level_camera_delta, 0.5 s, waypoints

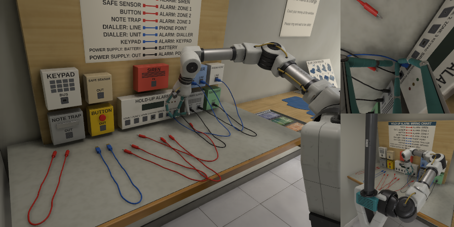R 37 446 1035, -19 94 28, -53 -34 78, 9, tips 0 -19 167, 6 5 198, -5 3 196. Base. Camera 495, 2 39 92, 100 -5 0

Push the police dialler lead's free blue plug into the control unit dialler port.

R499500502500500500516t500500500i510504500m488506501
